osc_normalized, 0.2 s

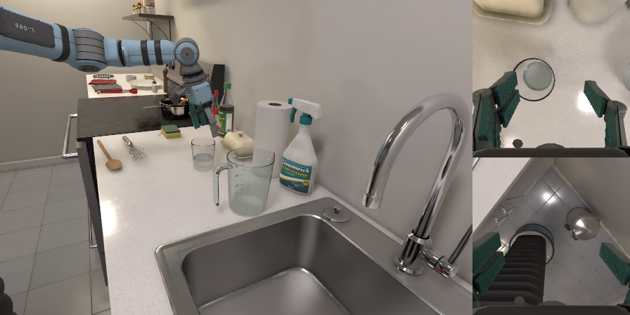R 553 -212 216, 0 0 -100, 0 -100 0, 120. L 325 675 151, 15 22 -96, 77 -63 -2, 87. Camera 643 -69 420, -26 87 -41, 95 30 5

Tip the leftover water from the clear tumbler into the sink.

[0.000, 0.000, 0.000, 0.000, 0.000, 0.000, -1.00, -0.004, 0.005, -0.057, 0.009, 0.012, 0.000, 0.16]
